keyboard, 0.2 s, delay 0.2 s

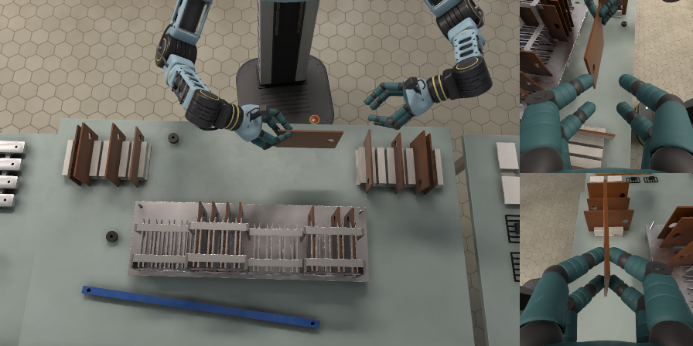R 50 1009 430, 81 59 -2, -3 1 -100, 0, tips 19 -7 130, 19 8 130, -19 7 131, -19 -7 131. L 271 969 470, -81 58 -9, -11 0 99, 26, tips 19 21 131, 19 -21 131, -19 -21 131, -19 20 131. Base. Camera 1243, -1 95 31, 100 1 0

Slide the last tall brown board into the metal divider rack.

R> d2
